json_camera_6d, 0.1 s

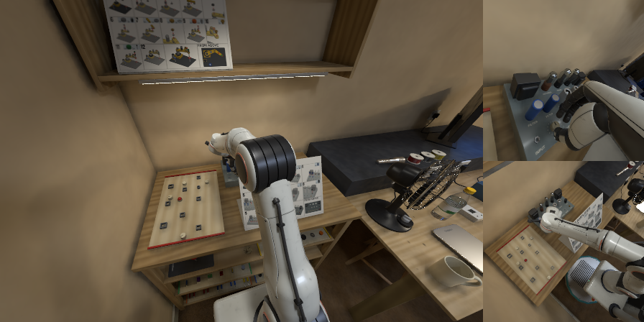R -20 51 952, 0 76 64, 68 -47 56, 21, tips 21 45 176, 34 88 178, 9 88 177, -14 59 84, -31 57 76. Base. Camera 1545, 0 -79 -61
{"arm": {"position": [-0.020, 0.051, 0.952], "rotation": [-0.735, -0.438, 0.518, 0.678, -0.474, 0.562], "gripper": 0.021, "thumb": [0.021, 0.045, 0.176], "index": [0.034, 0.088, 0.178], "middle": [0.009, 0.088, 0.177], "ring": [-0.014, 0.059, 0.084], "little": [-0.031, 0.057, 0.076]}, "base": [0.000, 0.000, 0.000]}

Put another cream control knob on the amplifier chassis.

{"arm": {"position": [-0.020, 0.051, 0.953], "rotation": [-0.735, -0.437, 0.518, 0.678, -0.474, 0.562], "gripper": 0.022, "thumb": [0.021, 0.045, 0.176], "index": [0.034, 0.089, 0.178], "middle": [0.009, 0.088, 0.177], "ring": [-0.014, 0.058, 0.090], "little": [-0.030, 0.056, 0.080]}, "base": [0.000, 0.000, 0.000]}
